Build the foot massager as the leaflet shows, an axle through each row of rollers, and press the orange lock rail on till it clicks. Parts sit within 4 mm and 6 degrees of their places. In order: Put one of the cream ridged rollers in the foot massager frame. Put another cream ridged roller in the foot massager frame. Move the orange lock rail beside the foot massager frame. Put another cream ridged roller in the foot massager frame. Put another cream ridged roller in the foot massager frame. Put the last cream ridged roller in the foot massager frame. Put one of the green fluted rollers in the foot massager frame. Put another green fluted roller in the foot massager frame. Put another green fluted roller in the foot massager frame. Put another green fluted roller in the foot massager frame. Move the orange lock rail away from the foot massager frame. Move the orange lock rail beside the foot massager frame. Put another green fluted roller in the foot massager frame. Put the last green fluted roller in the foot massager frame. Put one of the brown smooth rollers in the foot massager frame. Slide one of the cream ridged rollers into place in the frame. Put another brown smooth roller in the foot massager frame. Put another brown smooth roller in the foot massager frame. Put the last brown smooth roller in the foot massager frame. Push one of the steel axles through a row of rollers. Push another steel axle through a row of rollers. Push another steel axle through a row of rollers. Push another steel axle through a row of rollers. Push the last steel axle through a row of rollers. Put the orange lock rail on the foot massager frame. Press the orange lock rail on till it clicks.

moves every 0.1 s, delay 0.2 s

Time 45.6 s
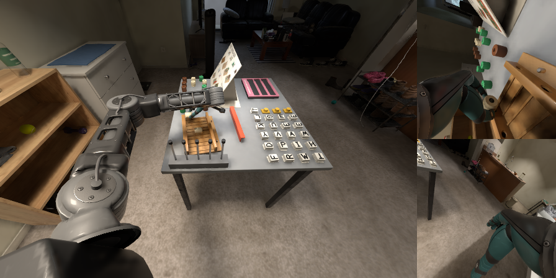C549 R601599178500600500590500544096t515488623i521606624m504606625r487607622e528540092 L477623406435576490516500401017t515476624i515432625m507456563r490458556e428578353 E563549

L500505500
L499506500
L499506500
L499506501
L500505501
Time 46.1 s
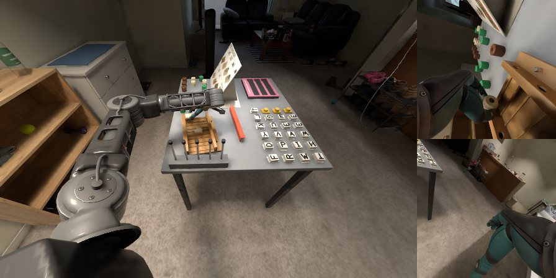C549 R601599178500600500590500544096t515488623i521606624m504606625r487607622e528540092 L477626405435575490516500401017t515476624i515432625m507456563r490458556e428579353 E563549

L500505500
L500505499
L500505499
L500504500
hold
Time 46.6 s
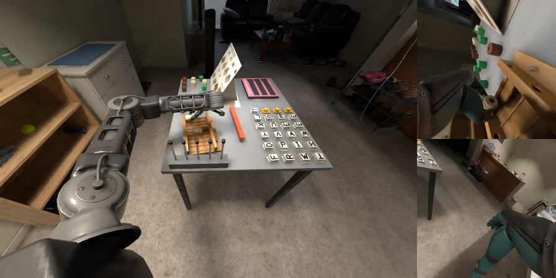C549 R601599178500600500590500544096t515488623i521606624m504606625r487607622e528540092 L477628406435576490516500401017t515476624i515432625m507456563r490458556e428579352 E563549

L500502500
L500502500
L500502500
L500502500
L500502500
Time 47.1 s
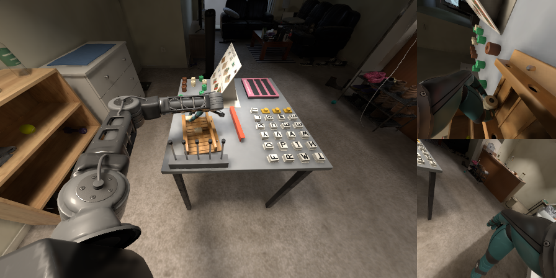C549 R601599178500600500590500544096t515488623i521606624m504606625r487607622e528540092 L477629405435576490516500401017t515476624i515432625m507456563r490458556e428579352 E563549

L500502500
L500502500
L500500500
hold
hold
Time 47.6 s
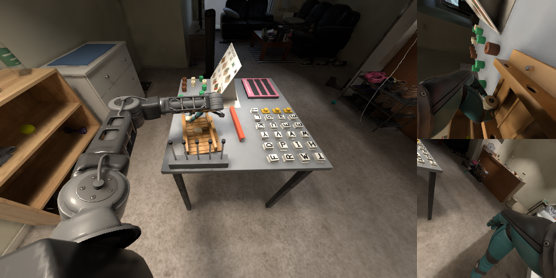C549 R601599178500600500590500544096t515488623i521606624m504606625r487607622e528540092 L477630406435576490516500401017t514476624i515432625m507456563r490458556e428580352 E563549

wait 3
Lt501488497i502513497r500499500
Lt500495499i501505499
Lt500501500i500499500r500501500
Lt500503500i500497500r500501500
Lt500505500i500495500
Lt500508500i500492500m500501504r500501504
Lt500505500m500500506r500501505
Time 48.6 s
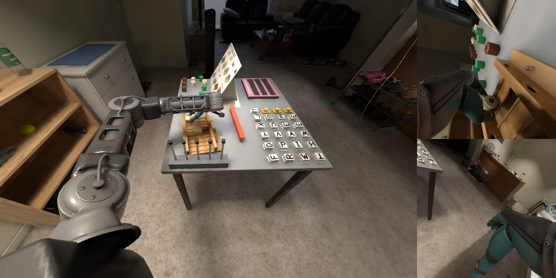C549 R601599178500600500590500544096t515488623i521606624m504606625r487607622e528540092 L477630406435576490516500401020t514478624i515430625m507456563r490458556e428580352 E563549

Lt501502500i500496500m500500507r500500507
Lm500500506r500501506
Lm500501505r500501505
hold
hold
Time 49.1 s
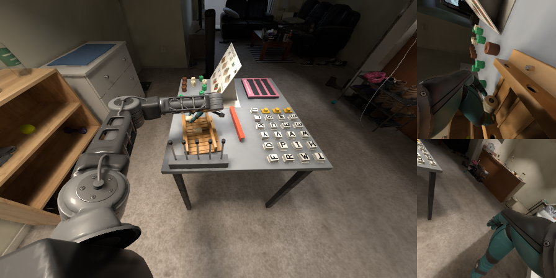C549 R601599178500600500590500544096t515488623i521606624m504606625r487607622e528540092 L477630406435576490516500401029t515484624i515423625m507456571r490459563e428580352 E563549

L501493500r500500501
L503485501t500501500
L504477501
L505475500t500502500i500499500e504493502
L507479500500499500500e506488503
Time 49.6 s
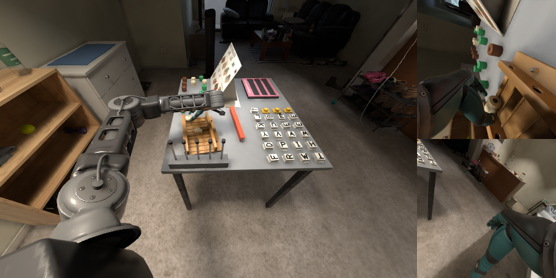C549 R601599178500600500590500544096t515488623i521606624m504606625r487607622e528540092 L478626406435576490516500401029t515484624i515423625m507457574r490460566e428579353 E563549

L507484501500498499500i500499500e507485503
Re499498500 L507487501500497499500e508484502
Re499498501 L506487501501497499500e508483502
L508488500501496499500t500502500i500498500e511484501
Re501502499 L513493499502491497500e517481502
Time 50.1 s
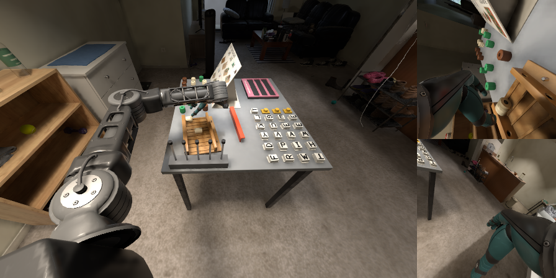C549 R601599178500600500590500544096t515488623i521606624m504606625r487607622e528540092 L481617406436576488519500402031t515485624i515422625m507457574r490460566e431574353 E563549

L519498498504486495500t500503500i500496500e525480502
L522499498505483493500e528482501
L522500497504483493500t500504500i500496500e528486500
L522500497504483494500e530489500
L523501496504484494500t500504500i500497500e529491499
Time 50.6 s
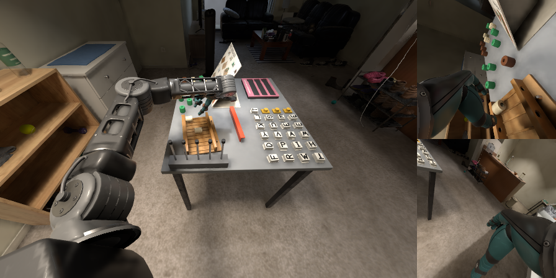C549 R601599178500600500590500544096t515488623i521606624m504606625r487607622e528541092 L489614405446582480539503408036t515488624i515418625m507457574r490460566e441564354 E563549

L523501496505484494500e527492498
L522501496505483493500t500504500i500496500e525494497
L523500496504483493500i500497500e526495497
L524502497504483494500t500504500i500496500e526498495
L524501496504484494500e526499495
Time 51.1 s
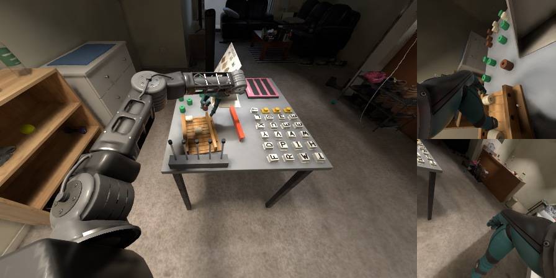C549 R600599178500600500590500544096t515488623i521606624m504606625r487607622e528540092 L503615402465589472567503426044t515494624i515412625m507457574r490460566e458559353 E563549

L523502496504484494500t500503500i500497500e524501495
L523501496505484493500e523501495
L523501495505483493500t500503500i500497500e523501495
L523501495504483494500e522503493
L522501495504483494500t500504500i500496500e521503494
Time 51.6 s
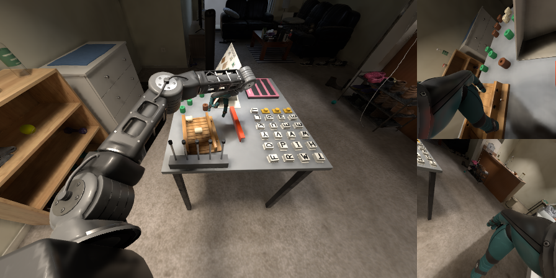C549 R601599178500600500590500544096t515488623i521606624m504606625r487607622e528541092 L514616400482594472584500446049t515497624i515409625m507457574r490460566e468559350 E563549

L522502496504484494500
L522502496505484493500t500504500i500496500
L521502496504483493500
L521502496504483494500t500503500i500497500
L522502495504483494500
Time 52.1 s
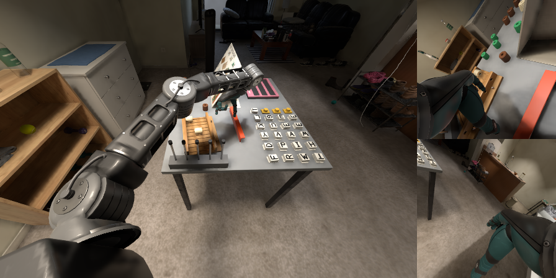C549 R601599178500600500590500544096t515488623i521606624m504606625r487607622e528541092 L526617398501597476596493473057t515503624i514403625m507457574r490460566e478561347 E563549

L523502494505484494500t500503500i500498500
L521501495504485494500
L519501496504487495500t500502500i500498500
L515501497503489496500
L511500497502492497500
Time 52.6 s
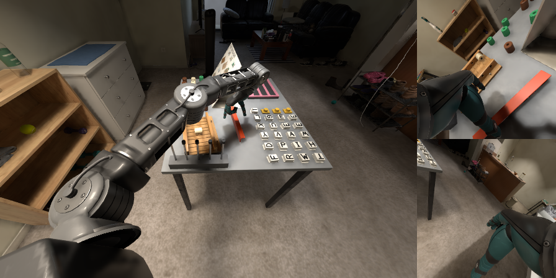C549 R601599178500600500590500544096t515488623i521606624m504606625r487607622e528541092 L538618395517598485599483500063t515507624i514400625m507457574r490460566e487564343 E563549

L505500499501496498500i501500500
hold
hold
hold
Lm500499501
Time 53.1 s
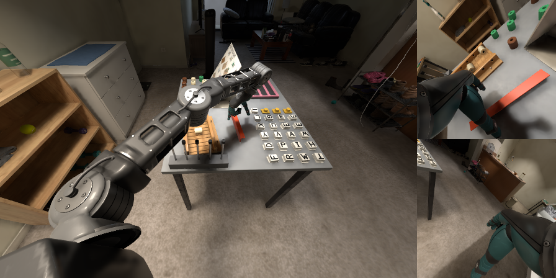C549 R600599178500600500590500544096t515488623i521606624m504606625r487607622e528541092 L542618395521597490597479509063t515507624i515402626m507457574r490460566e490565341 E563549

Lt500501500i501496499m499500506
Lt500502500i504494499m498496524
Lt501504499i507493499m498473544
Li507495499m500448544
Lt500503499i504497499m502442526
Lm501464507
Lm501482500
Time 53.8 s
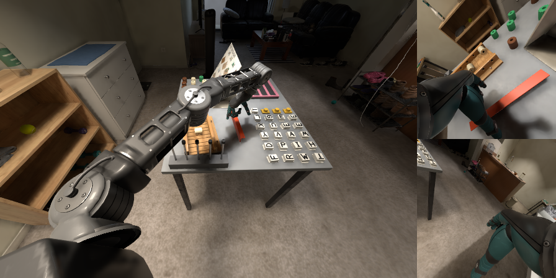C549 R601599178500600500590500544096t515488623i521606624m504606625r487607622e528541092 L542618394521597490597479509088t515511623i523395624m505422624r490460566e490565341 E563549

hold
hold
hold
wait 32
L500504503502499499500t500496501i500503501m500503499
L500508507504499499500t500487501i500513501m500511499
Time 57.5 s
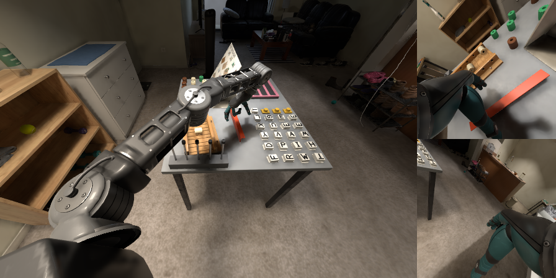C549 R601599178500600500590500544096t515488623i521606624m504606625r487607622e528541092 L542618394521597490597479509096t515512623i523394624m506393626r490460566e490565341 E563549

L500511509505499498500t500489501i500515501m500512499
L501511509505499498500t500489500i500513500m500512500
L501511509505499498500t500488500i500511500m500513500
L501511509505499499500t500489500i500510500m500513500
L500511508504499499500i500505500m500511500
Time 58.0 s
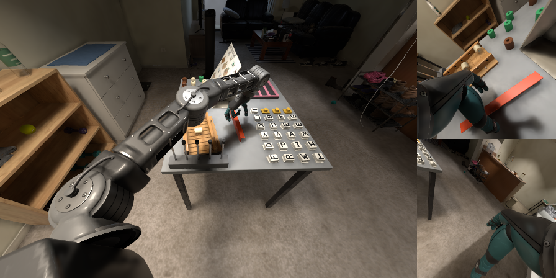C549 R601599178500600500590500544096t515488623i521606624m504606625r487607622e528541092 L542623398524597497597476509074t515498624i523410625m506407625r490460566e488566342 E563549

L500511505503499499500t500495500i500505500m500505500
L500511503t500496500i500505500m500504500
L500511501t500496500m500504500
L500511500t500496500i500504500
L499510500t501500500i501500500m500500501
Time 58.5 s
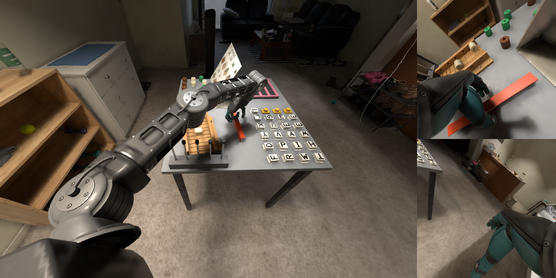C549 R600599178500600500590500544096t515488623i521606624m504606625r487607622e528541092 L542629401526597502596474509050t515486624i523422625m506421625r490460566e488569343 E563549

L499507500t500495500i500503500m500502500r500500499
Lt500498500i500501500m500501500r500499500
Lt500495500i500503500m500503500r500500499
Lt499500500i500499500m500500501r500500501
Lt500496500i500505500m500505500
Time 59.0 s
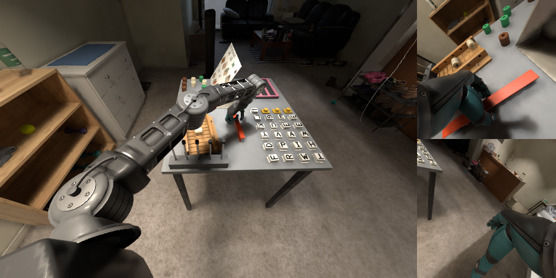C549 R601599178500600500590500544096t515488623i521606624m504606625r487607622e528541092 L542632401526597502596474509042t515482624i524425625m506424625r490459566e487571343 E563549

Lt500496500i500505500m500506500
hold
Lt500496500i500505500m500506500
Lt500496500i500505500m500506500
Lt500496500i500505500m500506500
Lt500496500i500505500m500506500
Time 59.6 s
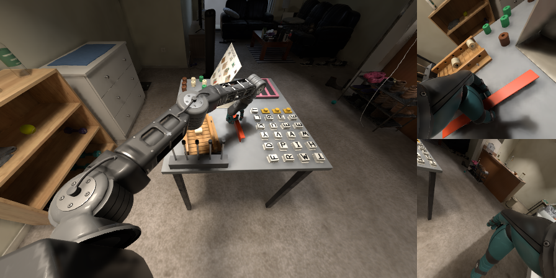C549 R601599178500600500590500544096t515488623i521606624m504606625r487607622e528541092 L542632401526597502596474509032t515477624i524430625m506431626r490460566e487570343 E563549

Lt500496500i500505500m500506500
Lt500501500i500505500m500501499
Lt500498500i500501500m500502499
Lt501488497i499504498m500505497r500500498
Lt502479494i499507497m499509496r500500497
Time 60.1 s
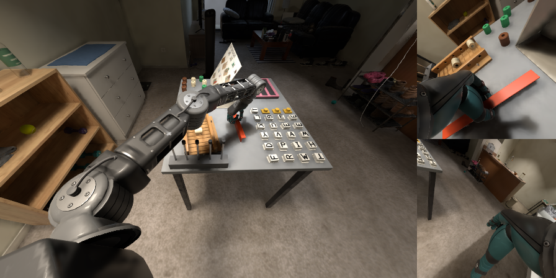C549 R601599178500600500590500544096t515488623i521606624m504606625r487607622e528541092 L542632401526597502596474509023t515476625i524438626m506437626r490460566e487570343 E563549

Lt502475492i498510496m499512495
L500499500t502477493r500500497
L500492500i498511497r500500497
L500483500m500512495
L501474500r500500497
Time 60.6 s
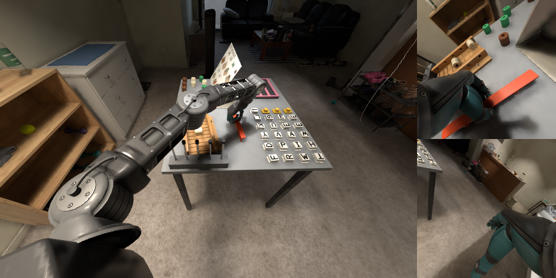C549 R601599178500600500590500544096t515488623i521606624m504606625r487607622e528541092 L542632401526597502596474509019t515472624i523437625m506438625r490460563e487570343 E563549

L500469500e499483498
L498465499500502500500
L492466500500505500500i499511496r500499497
L483474502500510500500
L474485504500515500500
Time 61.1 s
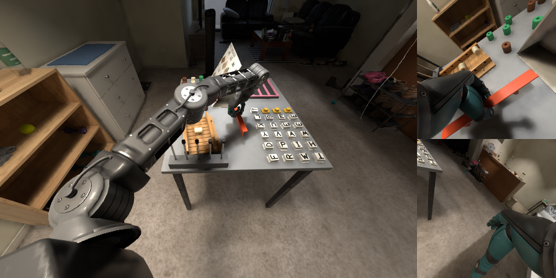C549 R601599178500600500590500544096t515488623i521606624m504606625r487607622e528541092 L542617401526597502596474507019t515472624i523438626m507438625r490460559e484561344 E563549

L470492505500518500500r500499499
L470496505500519500500
L471497505500519500500
L471498505499518500500
L470497506499518500500e462498505
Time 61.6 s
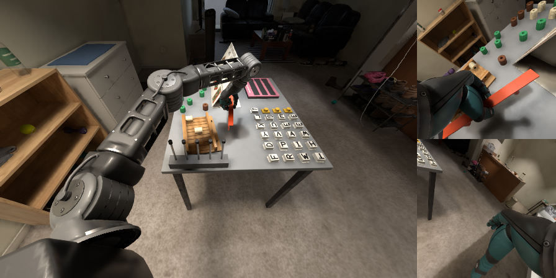C549 R601599178500600500590500544096t515488623i521606624m504606625r487607622e528541092 L530610403526597496595474483019t515472624i524438625m507438625r490458556e467557350 E563549

L470497506500519500500
L470498505500519500500
L470499505500518501500
L471499506500518500500
L471500507500519500500
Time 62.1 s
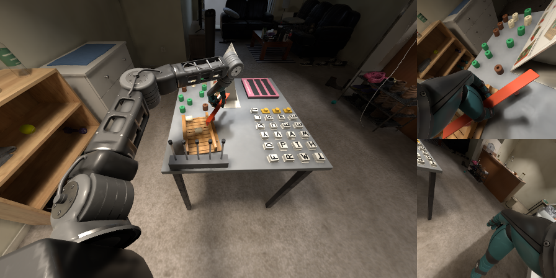C549 R601599178500600500590500544096t515488623i521606624m504606625r487607622e528541092 L515609406523597487584474453019t515472624i524438625m507438625r490458556e447558353 E563549

L472500508500519500500
L472501509500518500500
L473501511500518500500
L473503512500518500500
L473503512500519500500
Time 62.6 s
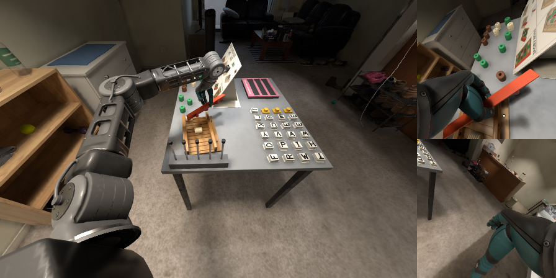C549 R601599178500600500590500544096t515488623i521606624m504606625r487607622e528541092 L500609409517597481564474428019t515472624i524438625m507438625r490458556e430563353 E563549

L472504513500519500500
L472504513500518500500
L472504512500518500500
L473505511500518500500
L474507511500518500500
